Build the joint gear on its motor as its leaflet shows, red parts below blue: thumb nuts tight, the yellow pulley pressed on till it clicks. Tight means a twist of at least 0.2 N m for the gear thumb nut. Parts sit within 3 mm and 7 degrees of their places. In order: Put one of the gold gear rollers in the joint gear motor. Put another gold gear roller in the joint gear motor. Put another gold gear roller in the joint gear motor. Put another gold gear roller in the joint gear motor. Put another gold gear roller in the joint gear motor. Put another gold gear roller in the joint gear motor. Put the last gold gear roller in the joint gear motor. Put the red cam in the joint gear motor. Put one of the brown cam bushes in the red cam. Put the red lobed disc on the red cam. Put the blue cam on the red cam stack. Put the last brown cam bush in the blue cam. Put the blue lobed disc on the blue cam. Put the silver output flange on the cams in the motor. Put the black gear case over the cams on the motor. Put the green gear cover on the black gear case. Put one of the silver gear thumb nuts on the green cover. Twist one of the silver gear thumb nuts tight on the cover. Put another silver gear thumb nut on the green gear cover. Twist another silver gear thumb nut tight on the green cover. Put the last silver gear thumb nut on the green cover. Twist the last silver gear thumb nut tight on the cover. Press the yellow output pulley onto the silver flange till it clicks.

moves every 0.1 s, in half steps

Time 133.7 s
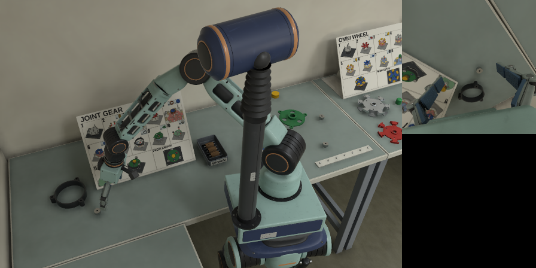C542 R416780482477597504484500401138e499654496

R386508490500462510500
R383508512500460510500
R384510529500460510500
R392510550500462510500
R399510563499464511500
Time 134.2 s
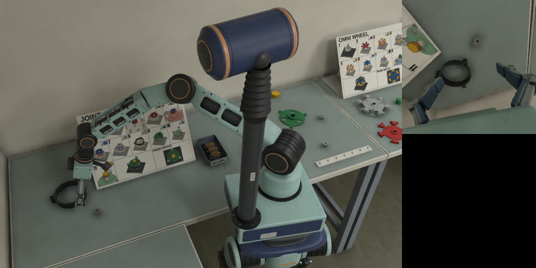C542 R385782488471595494521500402138e488679503

R415514566499470508500
R434520556498476507500
R460524536499486506500
R479524522501494504500
R491512507
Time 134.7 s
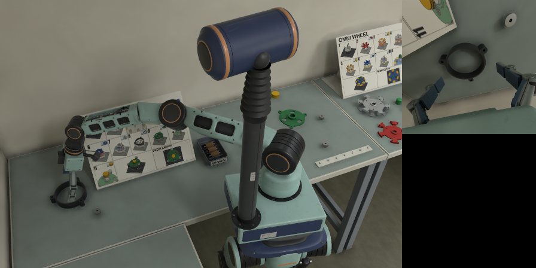C542 R373788498469594487536499407138e480703500

hold
hold
R500500503
hold
hold
hold
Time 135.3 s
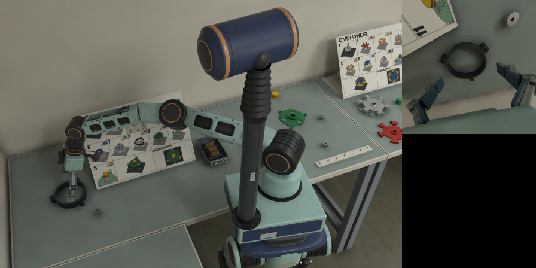C542 R373788499468594488536500407138e480703501

R498518501500500503500
R495536504499500506500
R495544504498500504500
R494540502498500504500
R497532500
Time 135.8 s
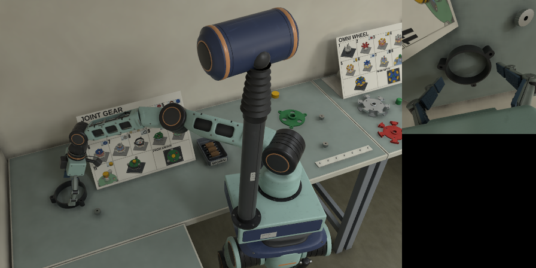C542 R372796499465593487536500407138e480708501

R498524501
R498512501
hold
hold
hold
R500500500500500500470
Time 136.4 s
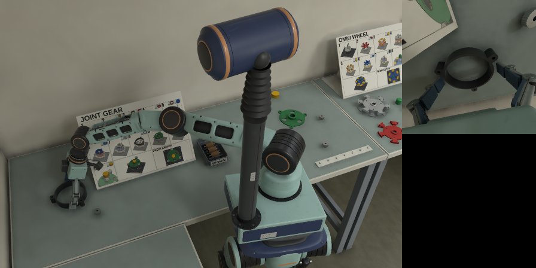C542 R371799499465593487536500407138e480710501

hold
hold
hold
hold
hold
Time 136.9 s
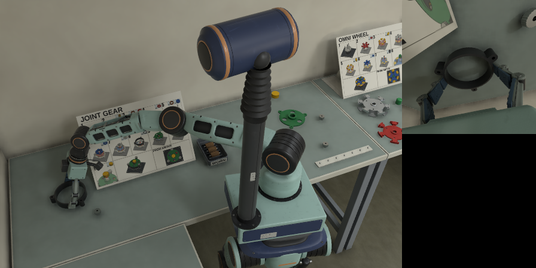C542 R371799499465593486536500407120e480710501

R501488502
R500464500
R508432494e513448523
R524408482500496500500
R547414469500492500500
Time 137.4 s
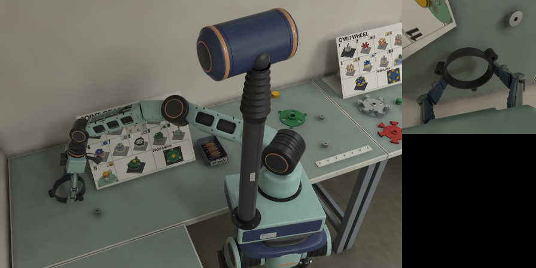C542 R373787498464593487537501407120e483699506

R576450454499486498500
R599486451499484498500
R617498465499482498500
R627498481498480497500e573436555
R628500495498480497500e576450555
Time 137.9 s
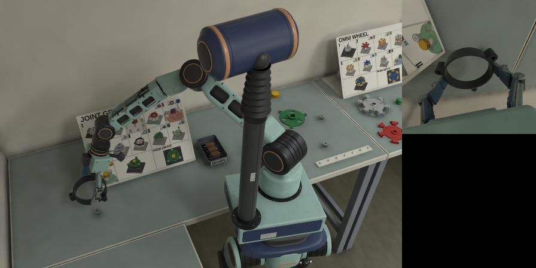C542 R400780488466592482549502413120e500674518

R629504506498482497500e579454550
R624508513498482497500e577464544
R609518517499484496500e566480540
R585536515500488497500
R560548509499492498500
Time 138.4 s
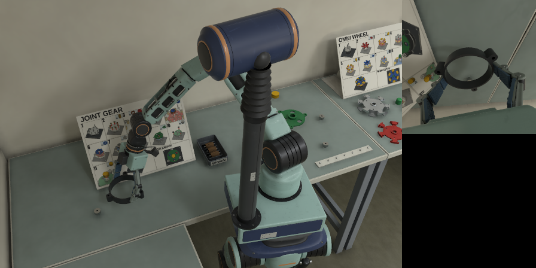C542 R430784491470593478561501421119e518666529

R535552503499494498500
R519548505
R508540501
R506534501
R503526500
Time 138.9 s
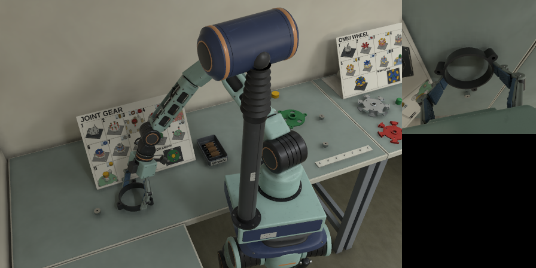C542 R436796492471593476563500423120e516671531

R500518500500498500500
R500508500
hold
hold
R500502500500500500518
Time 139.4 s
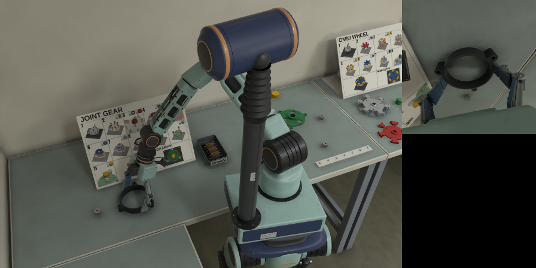C542 R436799492471593476564500423120e515672531

hold
hold
hold
hold
hold
R500500500505500496500
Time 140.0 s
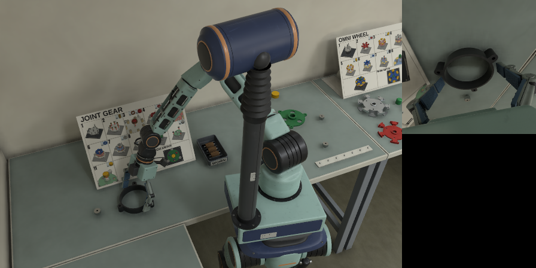C542 R436799492471593476564500423138e515672531

R500500500512500486500
R500498500520500474500
R500500500527502466500
R500500500528500468500
R500500500522500476500
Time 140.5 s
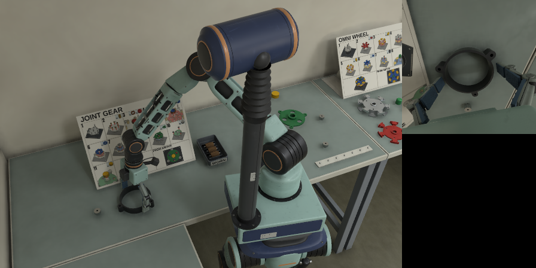C542 R436799492493600494564500423138e502669518

R501500502513500485500
R501500502507500492500
hold
hold
hold
hold
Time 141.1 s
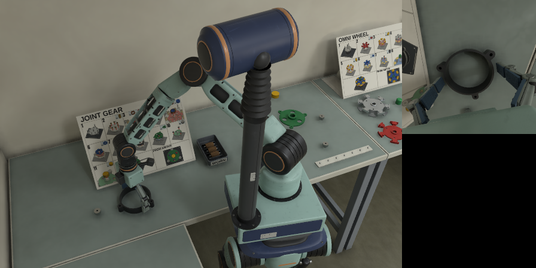C542 R436799492500600500564500423138e498670513

R500500500500500500470
hold
hold
hold
hold
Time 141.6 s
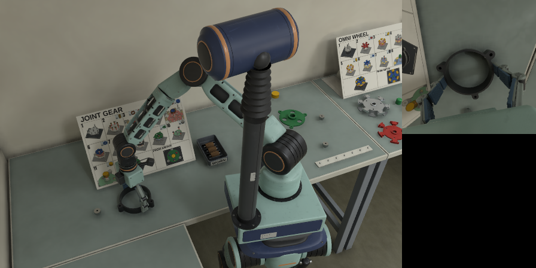C542 R436799492500600500564500423120e498670513

hold
R500490500
R500466500
R510438503501504502500e530460502
R533414513500512500500
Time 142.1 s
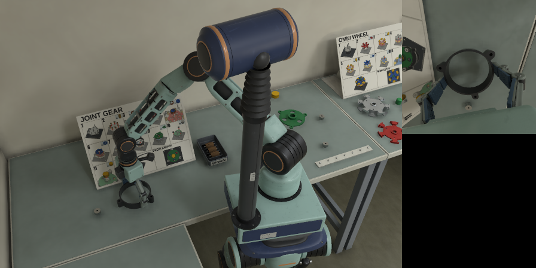C542 R438790493499600500562501421120e502665513

R554416524500522500500
R568442529499528498500
R566472527499526498500
R549488520499518498500
R530496512500512497500
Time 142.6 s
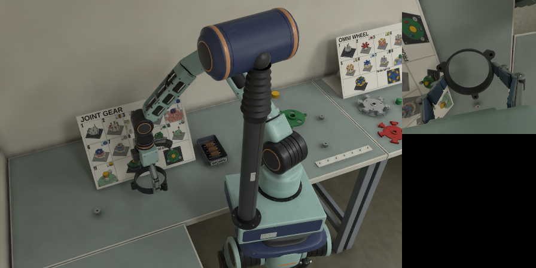C542 R453779499499600500545500411120e517650514

R512500506
hold
hold
hold
R519496508500508500500
R543494517500518500500
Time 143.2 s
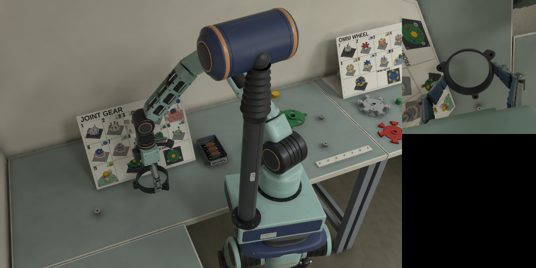C542 R455779500500600500541500409120e518649513

R572492531498528501500
R592492540500536500500
R605490545500540500500
R608490545499542498500e571460491
R608490545499542498500e570466489
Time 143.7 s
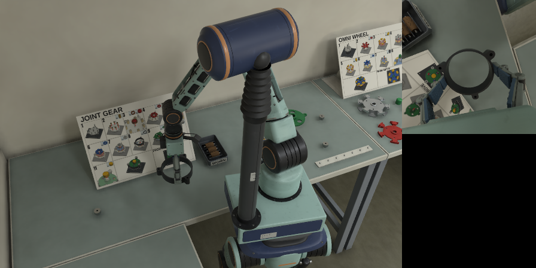C542 R479776510499600500509500400120e535638511

R608490548500544497500e567468481
R608490545500544497500
R608490545499542498500
R607490546499542498500
R610490547500542497500
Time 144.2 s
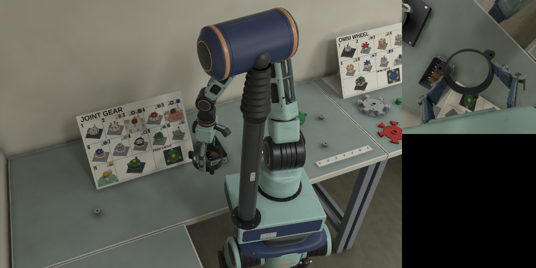C542 R508774523499600500469499405120e553630505

R608490545500542497500
R605490545502542499500
R608490545502544499500
R608490545500544497500
R608490545499542498500
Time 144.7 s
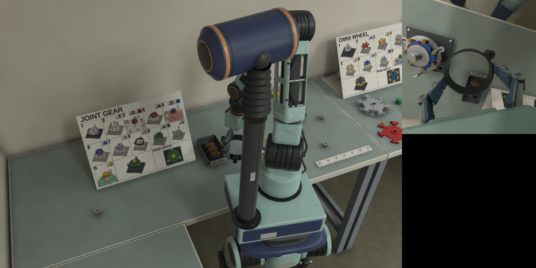C542 R537772535500600500433500425120e566627499

R608488545500542497500
R607490544502542499500
R601492543502540499500
R591500539500536497500e536510510
R573508532500530497500
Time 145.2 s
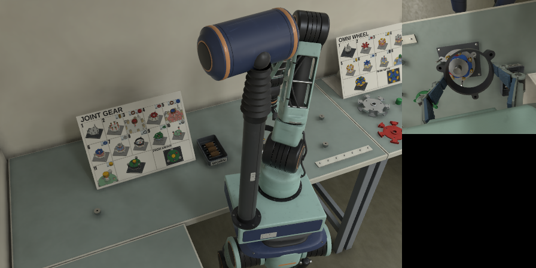C542 R565770547499600500410499456120e576628498

R546516520502518499500
R523518510502508499500
R507512502
hold
R497500500
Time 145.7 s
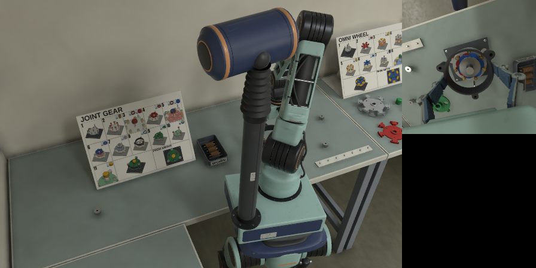C542 R572773550500600500407500464120e579630502

hold
hold
hold
hold
R498506501500502500500
R497512502
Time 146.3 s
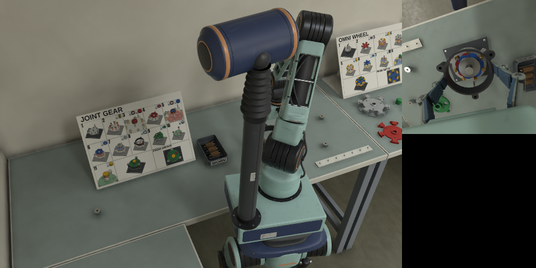C542 R571775550500600500407500464120e579630502

R496514501
R499512498
hold
R500504500
hold
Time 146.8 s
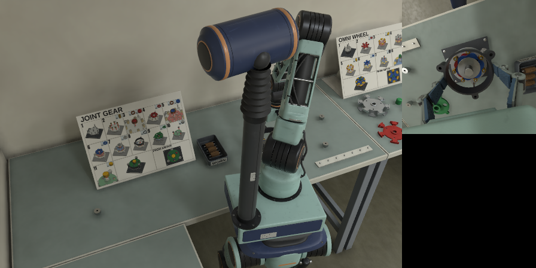C542 R571777550500600500406501465120e579631505

hold
R500508500
R499520498
R500526500
R500524500
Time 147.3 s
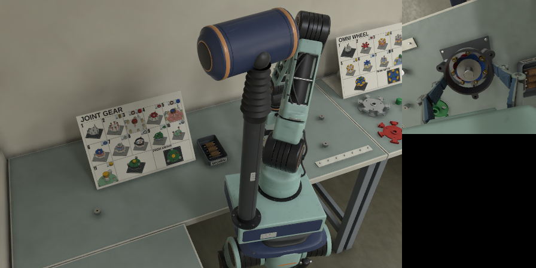C542 R571781550500600500406500465120e580633508

R499524498
R499524498
R499522498
R499516498
R499508498
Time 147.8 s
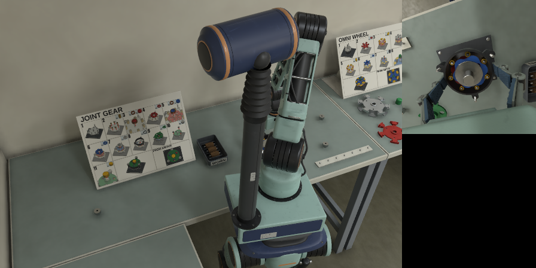C542 R571787550500600500406500465120e579637514

hold
hold
R499502498500500500514
R499502498500500500512
R500500500
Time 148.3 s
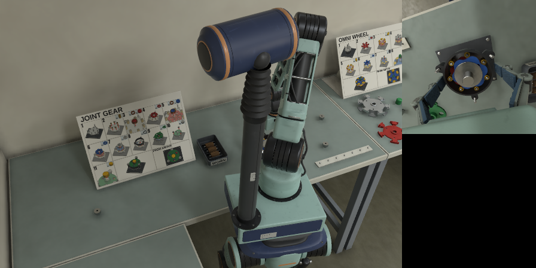C542 R571787550500600500406500465132e579637514

hold
R501486502
R500462500
R506440511
R516428528
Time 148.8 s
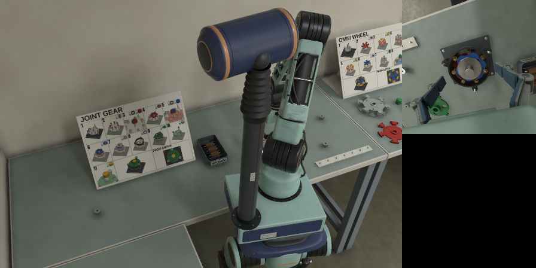C542 R572778552500600501406501465132e580633508

R532444558
R551478592
R561506612
R568520617
R565522614
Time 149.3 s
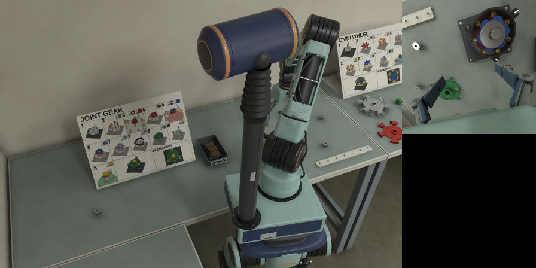C542 R586775578499600499407499464132e589640515

R565522617
R565524617
R564528615e532586564
R557536603e527590560
R545548581e518586552
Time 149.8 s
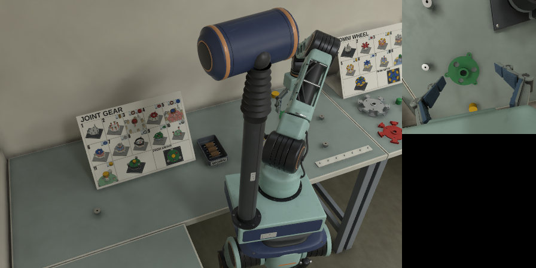C542 R602783607499600499407499464132e598662532

R529550554503500498500e508568539
R514542527
R503526510
hold
hold
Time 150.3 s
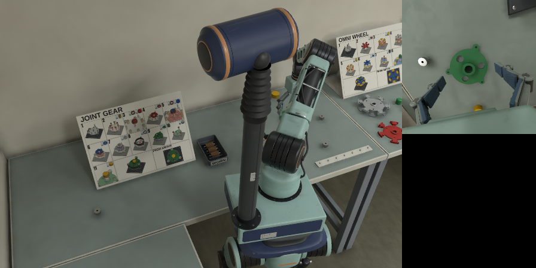C542 R605791612500600500407500464132e599673538

R500500500
hold
hold
R500514503500500500460
R501528504500500500460
R500530503500500500460
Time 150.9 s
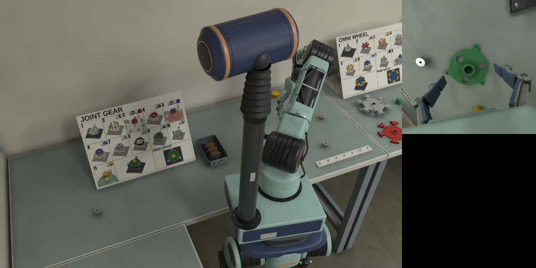C542 R605794613500600500407500464124e599675539

R500522503500500500460
R500512500500500500460
R500504500500500500460
hold
hold
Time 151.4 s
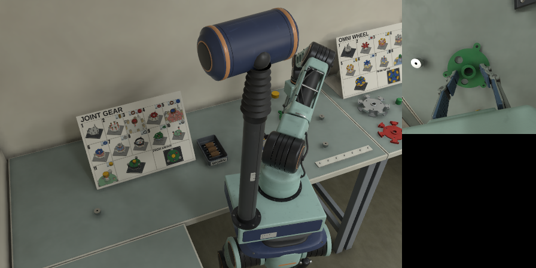C542 R605797613500600500407500464059e599677540

R500500500500500500470
hold
hold
hold
R500496500
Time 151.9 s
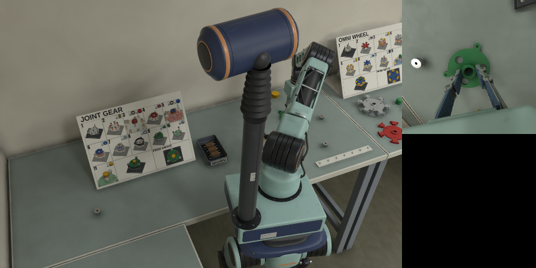C542 R605797613500600500407500464039e599677540

R500478500
R499454498
R493424488500502500500
R486406473500506500500
R472410448500512500500
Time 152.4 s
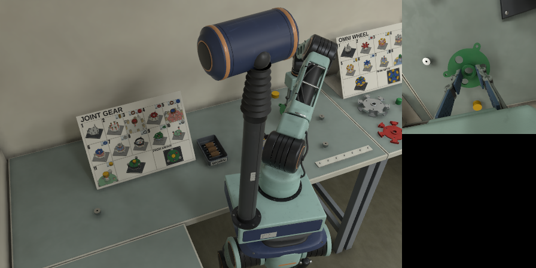C542 R604782610500600501406500466039e598666535

R457430425498516501500
R449454408497520500500
R447470402497520500500
R444478399498522501500e471432439
R443478397497522502500
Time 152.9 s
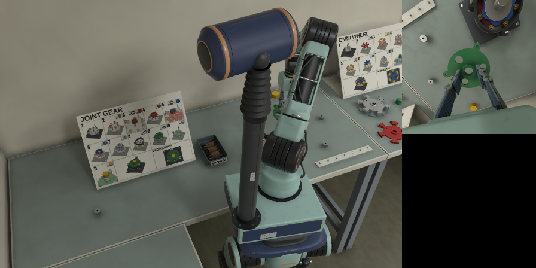C542 R591770586501600501401501484039e589643518

R443480397497522502500
R443480397498522501500
R446482400498520501500
R448486406498520501500
R455500419498518501500
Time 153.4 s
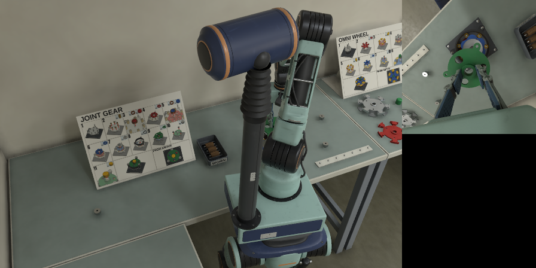C542 R576765559501600501400500504039e578629500

R464514437498514501500
R479522463
R491522485
R498514497498502501500
hold
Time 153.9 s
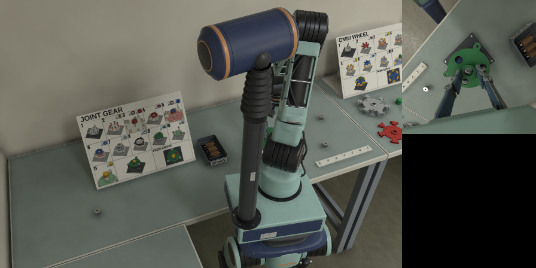C542 R571769550500600500401500511039e575627499

hold
hold
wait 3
R500504500500498500500
R501510502
R501516502
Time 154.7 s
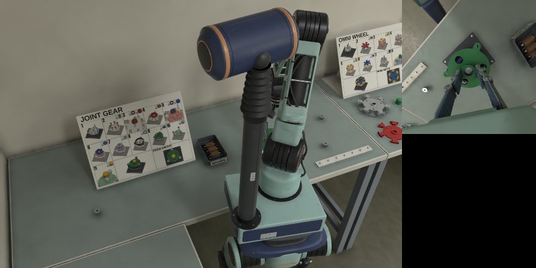C542 R571771550500600500401500510039e575628500

R500516500
R500514500
R500512500
hold
hold
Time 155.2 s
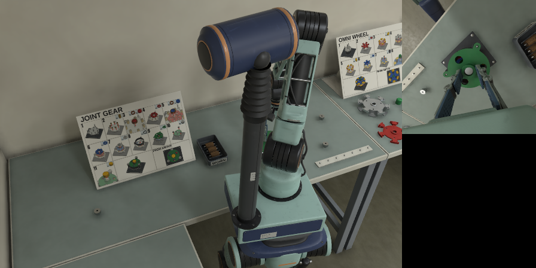C542 R571774550500600500401500510039e576630503

hold
hold
R500508500
R500516500
R500518500
R500512500
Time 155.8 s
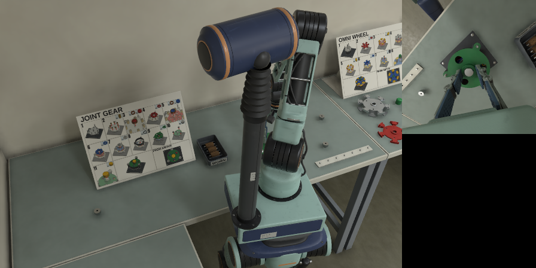C542 R571777550500600500401500510039e576631505

R499506498
hold
hold
R500500500500500500515
R500500500500500500513
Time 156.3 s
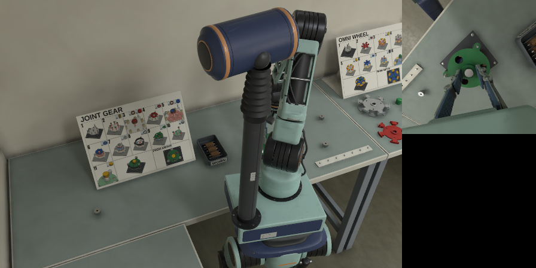C542 R571778550500600500401500510042e576631506

hold
R500500500
R500496500
R499476498
R492456496500498500500
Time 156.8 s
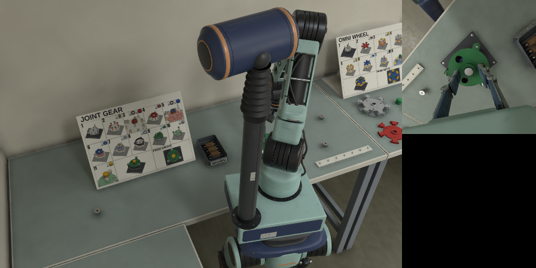C542 R571774550500600500401500510053e576630504

R458458482500490500500
R420472466500480500500
R396490457500474500500
R388502453498474501500
R382508452498472501500
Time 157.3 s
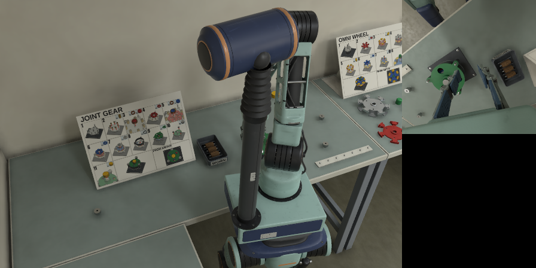C542 R547770540500600500400500490052e567625496

R380508449498472501500e465502507
R382508449498472501500e466506511
R384508451498472501500
R381510451500472503500
R382510452500472503500
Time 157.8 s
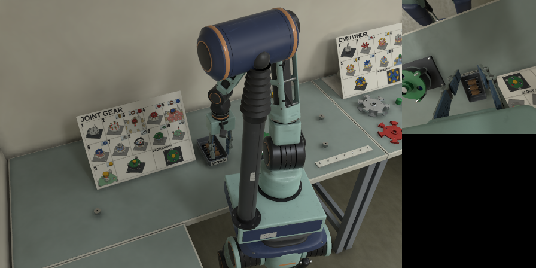C542 R515772526501600501407501464052e554627498

R384508451498472501500
R384508451498472501500
R384508451500472503500
R384508451500474503500
R384508451500474503500
